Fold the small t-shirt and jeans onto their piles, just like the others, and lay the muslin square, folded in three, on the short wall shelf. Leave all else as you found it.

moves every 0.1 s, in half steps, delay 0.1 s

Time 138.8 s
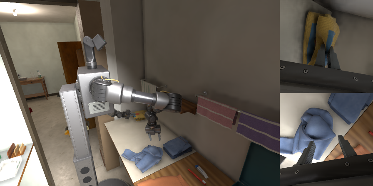C520 R520680473515599508596487477060e540580424 L473709636586528542525404513008e389650562

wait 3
L500500500
hold
hold
L503490499
L503478499501500498500
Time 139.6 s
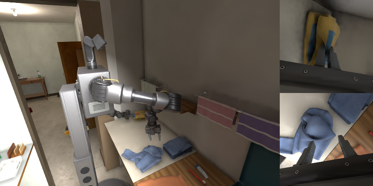C520 R520680473515599508596487477060e540580424 L473709636586528543524404513008e389650562

L503466499502500496500
L503460499503500495500
L504454500504500493500
L504450500
L505450503503500495500
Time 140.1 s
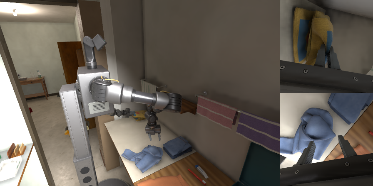C520 R520680473515599508596487477060e540580424 L474700636587524543521403511008e387650558

L506448501503500495500
L506450501503500495500
L504452500503500495500
L504450500
L505448498503500495500
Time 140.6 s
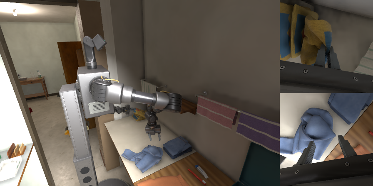C520 R520680473515599508596487477060e540580424 L475688636588520544517402509008e385651555

L505444498
L504444497503500495500
L504446497
L504450497502500496500
L504456497502500496500
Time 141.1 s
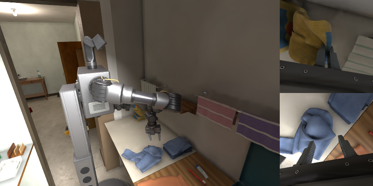C520 R520680473515599508596487477060e540580424 L476675636588517544515401508008e384651552

L501460498502500496500
L501468498502500496500
L500474500
hold
hold
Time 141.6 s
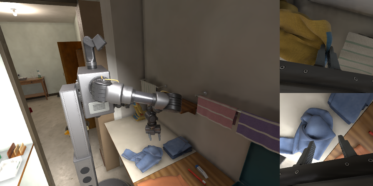C520 R520680474515599508596487477060e540580424 L476666635589514544513401507008e383651551

hold
L500498500
hold
hold
hold
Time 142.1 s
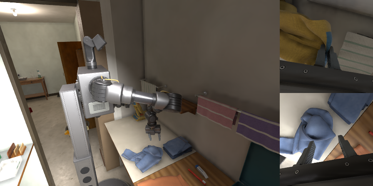C520 R520680474515599508596487477060e540580424 L476666636589514544512401507008e383651551

hold
hold
hold
L511498492
L521496484499500502500
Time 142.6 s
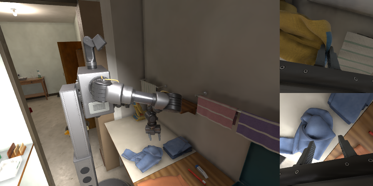C520 R520680474515599508596487477060e540580424 L477666635589514544512401507008e384651551

L536496473
L540496469498500504500
L547496463
L550494462498500504500
L553494461498500504500
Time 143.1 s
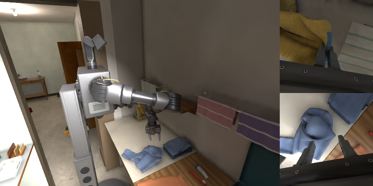C520 R520680473515599508596487477060e540580424 L487665628588517544515401508008e390652545

L555494462498500504500
L555496462498500504500
L553498461497500505500
L546500465
L546504465498500504500
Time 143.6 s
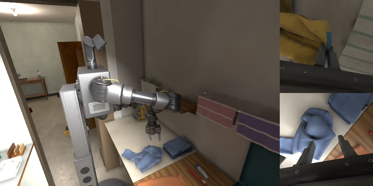C520 R520680473515599508596487477060e540580424 L500664619588521544518402509008e400653539

L545510464497500505500
L546508465497500505500
L546512465497500505500
L546516467497500505500
L539518470496500507500
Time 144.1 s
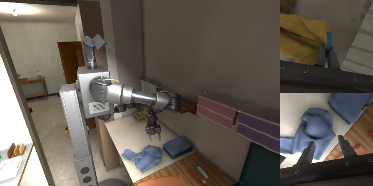C520 R520680473515599508596487477060e540580424 L511667610587525543523403511008e409652533

L533518474496500507500e521496488
L522518482497500505500e507498499
L513520488497500505500e499500506
L499524493497500505500e494502504
L489530490496500507500e490502497
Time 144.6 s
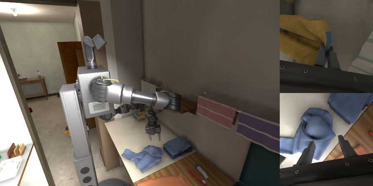C520 R520680474515599508596487477060e540580424 L516672606585531542528405514008e411651532

L475536488496500507500
L466540483496500507500
L458544477496500507500
L454546475496500507500
L453548474496500507500
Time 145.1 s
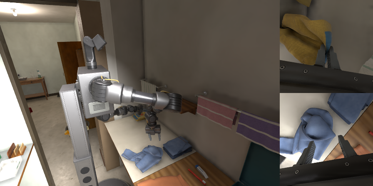C520 R520680473515599508596487477060e540580424 L508682601583537541533407517008e405652529

L453544477496500507500
L457540479496500507500
L459540479496500507500
L461540480496500507500
L460540482496500507500
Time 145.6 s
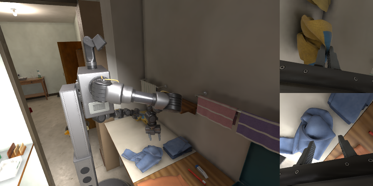C520 R520680473515599508596487477060e540580424 L498693596581544540539410520008e397651524

L460536482496500507500e462498496
L459538479496500507500e453498504
L459536479496500507500e457498501
L459534479496500507500e468496493
L462532479496500507500
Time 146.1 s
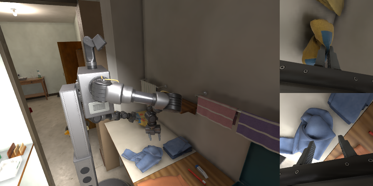C520 R520680474515599508596487477060e540580424 L488702591578549539544413522008e388651523

L463530479496500507500
L462530481496500507500
L462528483497500505500
L462526483497500505500
L462524483496500507500
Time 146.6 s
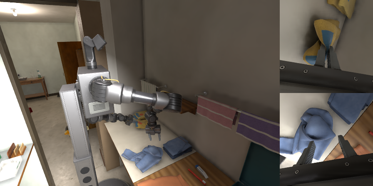C520 R520680473515599508596487477060e540580424 L479709587575554537549416524007e382649520

L462524481496500507500
L462524481496500507495
L464522482496500507500
L463520484496500507500
L470516485497500505500
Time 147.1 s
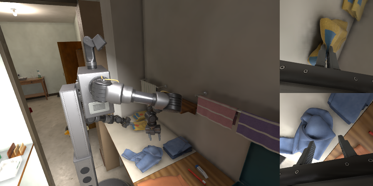C520 R520680473515599508596487477060e540580424 L470714582572560536554420527005e377648517

L471516486497500505500
L477512488
L482510491498500504500
L489506495
hold
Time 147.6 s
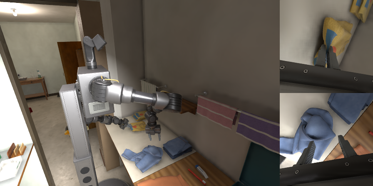C520 R520680473515599508596487477060e540580424 L465717580570562535556422528005e374646516

hold
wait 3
L498498499499500502515
L498496499497500505530
L498492499496500507500e494500504
L498490499496500507517e489500508
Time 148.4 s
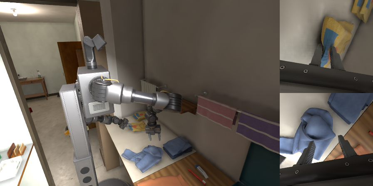C520 R520680473515599508596487477060e540580424 L464716580568565534558424529034e374646516

L490490497496500509500e487498504
L483490494496500509500e487494496
L474490489496500509500
L470490485496500509500
L470488485496500509500
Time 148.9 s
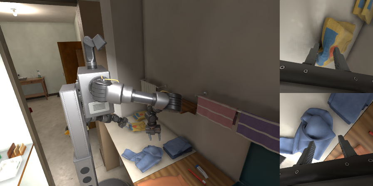C520 R520680473515599508596487477060e540580424 L460714578563571532563429532037e370645515

L476486486496500509506
L487484491497502510500
L497480496500506509500
L504478500504510511496
L506476501505514512494
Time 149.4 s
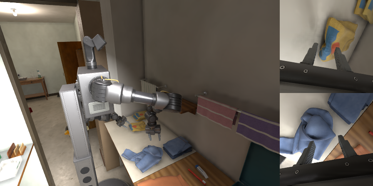C520 R520680473515599508596487477060e540580424 L457710576558576529570435530043e368644513

L510472503507518513500
L511470505512522513496
L513470504513526513500
L514470503515528514500
L516468504515530514500
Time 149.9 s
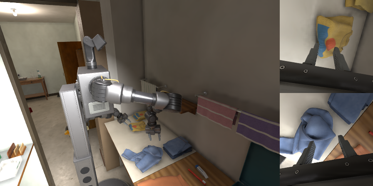C520 R520680473515599508596487477060e540580424 L459702577554580526581442510037e367645519

L519468503516532517497
L518468504516532517507
L519468503517532515500
L516470504517532515500
L516470504517532515500
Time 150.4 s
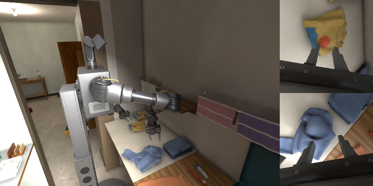C520 R520680473515599508596487477060e540580424 L464695577550583523586454479034e368647527

L513472504517530515500
L513474504516528513497
L512478504513526511500
L512480504511522510500
L509484504509516509500
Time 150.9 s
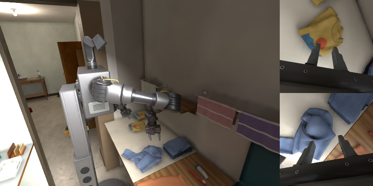C520 R520680473515599508596487477060e540580424 L467688578546586523583467455031e370649536

L506488501506512505500
L504492500503508504500
hold
L500500500500500500500
hold
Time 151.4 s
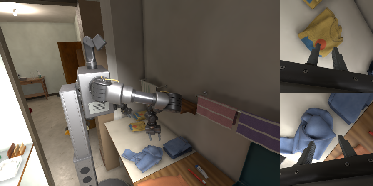C520 R520680473515599508596487477060e540580424 L468687579545587522581471449031e372649538

hold
L498500499
hold
hold
L506508501504506502496
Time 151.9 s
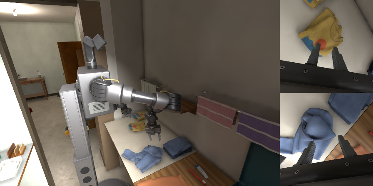C520 R520680473515599508596487477060e540580424 L468687579545586522581471449031e372649538

L510516503505512503490
L515524505508518506500e499498551
L517528506510522507493e503498553
L521532508513526509500e508498560
L523534507513528509495e513500551
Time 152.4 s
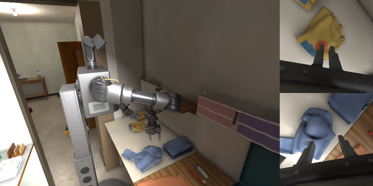C520 R520680474515599508596487477060e540580424 L471693580544587522573479435014e372649549

L523536507513530509500
L523538507513530509492
L519540507513528509500
L516540508512524508500
L514540507510522507500
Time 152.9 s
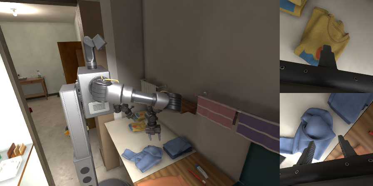C520 R520680474515599508596487477060e540580424 L476702582542588522557493418000e376648561

L513540506506518505500
L512540504504514504500
L508540502504510504500
L507540504503508504500
L506540505503506504500
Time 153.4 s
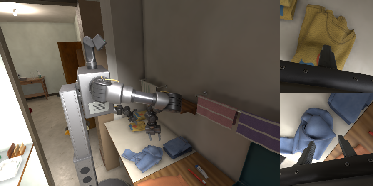C520 R520680473515599508596487477060e540580424 L479712583541589521547499412000e381648565

L504534504501504503500
L504526502502504501514
L502514501500502500507
L500506500
hold
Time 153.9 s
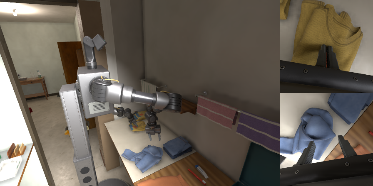C520 R520680473515598508596487477060e540580424 L480718584541589521545500411004e383648565

L498502499500500500513
hold
hold
hold
L498502499499500502518
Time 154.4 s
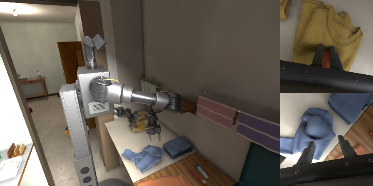C520 R520680473515599508596487477060e540580424 L480718584541589521545500411017e383648565

L500502500
hold
hold
L500502500500500500521
hold
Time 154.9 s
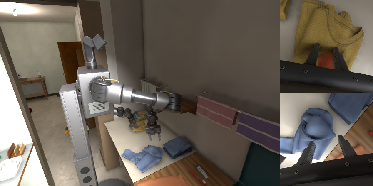C520 R520680473515599508596487477060e540580424 L480718584541589520545500411049e383648565

hold
hold
L500502500500500500520
hold
hold
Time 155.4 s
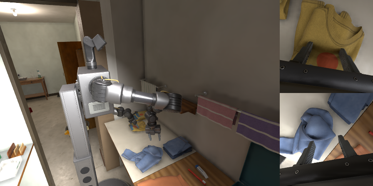C520 R520680473515599508596487477060e540580424 L480718584541589520545500411075e383648565

hold
L500500500500500500518
hold
hold
hold
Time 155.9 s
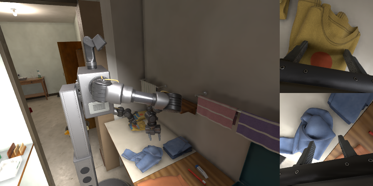C520 R520680473515599508596487477060e540580424 L480718584541589520545500411093e383648565

L500500500500500500512
hold
L500500500500500500505
hold
hold
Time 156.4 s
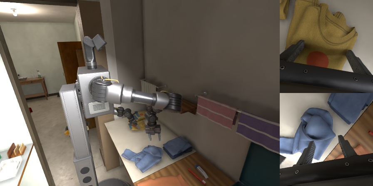C520 R520680473515599508596487477060e540580424 L480718584541589521545500411110e383648565

L497490501
L494476499
L489456499
L486442497501500498500
L487432496
L486432493501500498500
